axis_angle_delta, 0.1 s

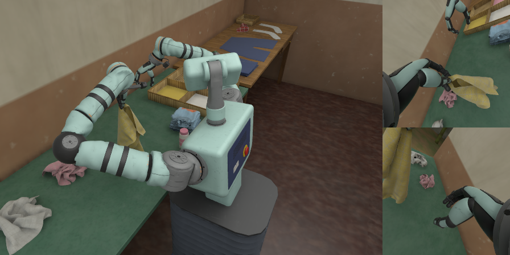R 477 -185 398, 0 0 -100, 80 60 0, 40, tips 13 13 105, 18 65 105, 3 65 105. L 418 45 426, 0 0 -100, -82 57 0, 0, tips 14 -47 102, 19 -55 105, 4 -30 100. Base. Camera -245 737 1016, 37 -71 -60, -88 -47 2

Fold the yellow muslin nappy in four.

right position: -0.8 -2.0 -1.9; rotation: -0.14 0.10 0.99 1.5; gripper: 4.0; thumb: 0.0 0.0 0.0; index: 0.0 0.0 0.0; middle: 0.0 0.0 0.0
left position: -0.3 -0.3 0.1; rotation: 0.00 0.01 1.00 6.0; thumb: 0.3 -2.1 -1.3; index: -0.2 1.9 -0.7; middle: 0.0 0.0 0.0
base: 0.0 0.0 0.0
